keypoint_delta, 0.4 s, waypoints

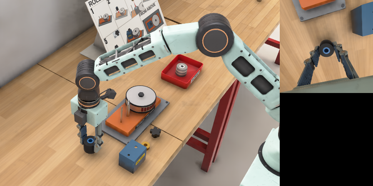R -96 972 818, 0 100 0, 83 0 -56, 44. Base. Camera 1890, 4 67 74, 100 -7 0

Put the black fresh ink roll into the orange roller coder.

R524432531509501495493500506
